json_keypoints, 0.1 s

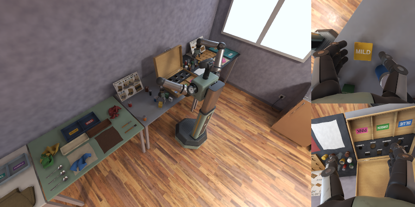R 499 -372 433, 0 0 -100, 0 100 0, 126, tips 0 -75 145, 23 74 147, 0 74 147, -23 74 147. L 385 388 96, -23 30 -93, 79 62 0, 79, tips 0 50 145, 23 -47 147, 0 -47 147, -23 -48 147. Base. Camera -627 1256 1618, 52 -40 -76, -62 -79 -1
{"right": {"points": [499.2, -371.9, 552.8, 498.9, -444.9, 432.8, 498.9, -298.8, 432.8], "thumb": [0.0, -75.3, 145.1], "index": [23.0, 73.6, 146.7], "middle": [0.0, 73.6, 146.7], "ring": [-23.0, 73.6, 146.7]}, "left": {"points": [413.4, 352.4, 207.6, 424.3, 418.5, 96.4, 346.6, 357.7, 96.5], "thumb": [0.0, 49.6, 145.5], "index": [23.0, -46.9, 146.7], "middle": [0.0, -46.9, 146.7], "ring": [-23.0, -47.5, 146.8]}, "base": [0.0, 0.0, 0.000]}

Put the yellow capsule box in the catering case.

{"right": {"points": [498.6, -372.0, 552.9, 498.4, -445.0, 432.9, 498.4, -298.9, 432.9]}, "left": {"points": [413.3, 353.1, 188.0, 422.3, 417.1, 76.8, 349.2, 360.0, 76.7], "thumb": [0.0, 47.5, 145.5], "index": [23.0, -41.9, 146.7], "middle": [0.0, -41.9, 146.7], "ring": [-23.0, -42.6, 146.8]}}
